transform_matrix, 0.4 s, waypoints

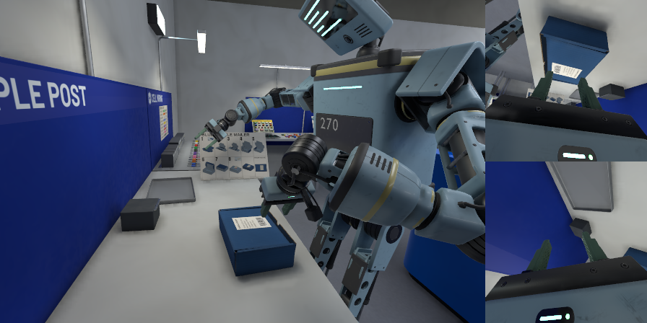R 462 -512 254, 78 27 -56, -62 31 -72, 60. L 384 149 189, -4 -57 -82, 100 -6 0, 50. Base. Camera 650 646 460, -32 -91 -25, -95 32 3
right matrix: 0.025 -0.621 0.783 0.462 -0.910 0.310 0.275 -0.512 -0.413 -0.720 -0.558 0.254; gripper: 0.060
left matrix: 0.051 0.998 -0.040 0.384 0.816 -0.064 -0.575 0.149 -0.576 -0.003 -0.817 0.189; gripper: 0.050
base: 0.000 0.000 0.000

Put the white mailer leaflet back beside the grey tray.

right matrix: -0.312 -0.564 0.765 0.434 -0.749 0.641 0.167 -0.623 -0.584 -0.521 -0.622 0.313
left matrix: 0.054 0.998 -0.035 0.385 0.816 -0.064 -0.575 0.149 -0.576 0.003 -0.818 0.192
